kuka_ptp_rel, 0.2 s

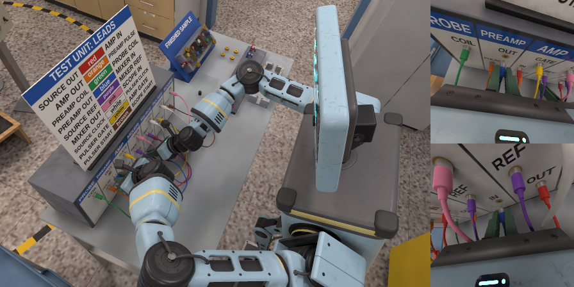R joints 107 15 -114 87 -147 48 -65, 632 -4 917, 72 24 -65, 0 -94 -34, 12. L joints 130 32 -125 103 -129 53 -88, 629 170 1023, 72 -1 -69, -1 -100 0, 12. Torso joints 465. Base. Camera 256 486 1895, 14 -55 -82, -92 -38 10

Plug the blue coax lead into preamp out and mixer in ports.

R: PTP_REL {A1 0.13, A2 -0.41, A3 0.05, A4 -1.16, A5 0.78, A6 -0.64, A7 -0.74}
R: GRIP(0.4)
L: PTP_REL {A1 -0.52, A2 -0.88, A3 0.19, A4 -1.89, A5 0.62, A6 -0.65, A7 -0.82}
L: GRIP(0.0)
